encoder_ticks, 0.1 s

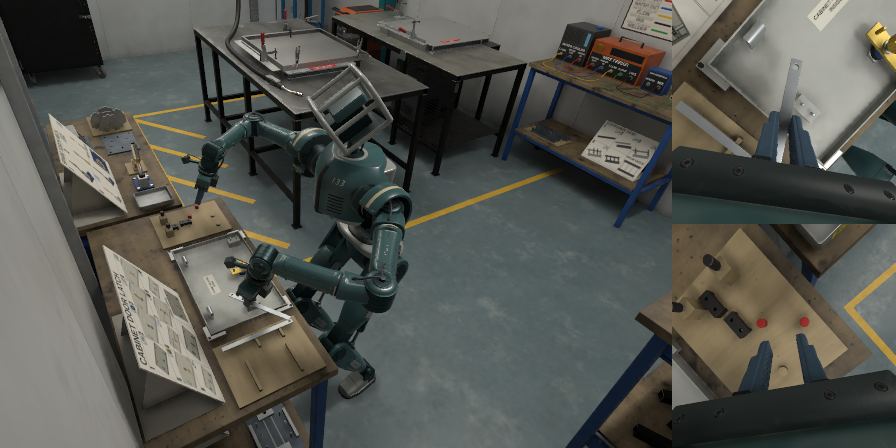R joints 83 78 -79 118 -107 87 73, 439 -379 77, 31 -15 -94, -53 -85 -4, 30. L joints 86 51 -81 101 -86 79 -11, 494 179 78, 13 -28 -95, -88 -47 2, 13. Torso joints 338. Base. Camera 813 1014 1055, -46 -64 -62, -83 55 5
2994,2932,1154,3395,827,3034,2875,30,3030,2623,1126,3201,1066,2946,1918,13,338,0,0,2048

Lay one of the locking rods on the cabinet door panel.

2978,2978,1152,3383,806,2990,2766,30,3021,2579,1135,3196,1085,2942,1853,0,338,0,0,2048
